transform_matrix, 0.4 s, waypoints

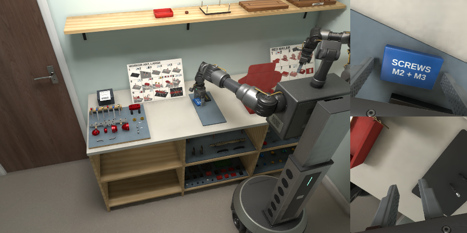R 530 -325 1048, 0 10 -100, 72 -69 -7, 30. L 645 399 836, 0 0 -100, 99 17 0, 100. Base. Camera -801 983 2037, 72 -20 -66, -27 -96 0
right matrix: 0.698 0.716 -0.001 0.530 0.713 -0.694 0.098 -0.325 0.069 -0.069 -0.995 1.048; gripper: 0.030
left matrix: -0.167 0.986 0.000 0.645 0.986 0.167 0.004 0.399 0.003 0.001 -1.000 0.836; gripper: 0.100
base: 0.000 0.000 0.000

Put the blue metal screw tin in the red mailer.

left matrix: -0.165 0.986 0.001 0.646 0.986 0.165 0.005 0.399 0.005 0.002 -1.000 0.823
base: 0.000 0.000 0.001
